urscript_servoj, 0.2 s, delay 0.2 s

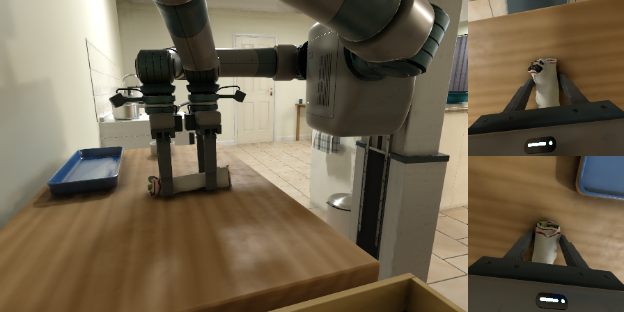R joints 91 1 -96 92 -89 84 79, 536 118 18, 0 0 -100, 20 -98 0, 73. L joints 110 25 -120 130 92 -63 110, 440 98 19, 0 0 -100, -20 98 0, 73. Torso joints 676. Base. Camera 440 742 235, -10 -96 -24, -99 11 -2
servoj([1.5871, 0.0236, -1.6769, 1.5980, -1.5594, 1.4663, 1.3758]) # right
rq_move(110) # right
servoj([1.9202, 0.4446, -2.0877, 2.2616, 1.5977, -1.0989, 1.9267]) # left
rq_move(110) # left
set_torso([0.676])
set_base([0.000, 0.000, 0.0000])

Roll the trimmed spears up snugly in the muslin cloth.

servoj([1.5828, 0.0241, -1.6803, 1.5963, -1.5643, 1.4628, 1.3746]) # right
servoj([1.9142, 0.4432, -2.0906, 2.2626, 1.5876, -1.0964, 1.9323]) # left
set_base([0.000, 0.000, -0.0001])
